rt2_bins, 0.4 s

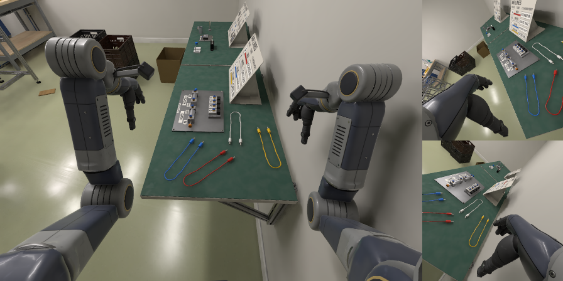R 515 -280 310, 0 0 -100, 100 0 0, 91, tips 15 -12 123, 19 105 124, 4 83 122, -13 89 122, -28 97 106. L 560 193 344, 0 0 -100, -100 0 0, 96, tips 15 12 123, 21 -106 124, 4 -106 125, -13 -107 122, -28 -104 102. Base. Camera 114 -4 695, 68 -3 -74, -5 -100 0

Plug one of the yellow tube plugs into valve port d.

0 128 128 128 128 128 128 64 128 128 128 127 128 128 130 113 102 130 108 92 132 94 90 128 128 128 128 128 128 0 128 128 128 128 128 128 128 128 128 128 128 128 128 128 128 128 128 128
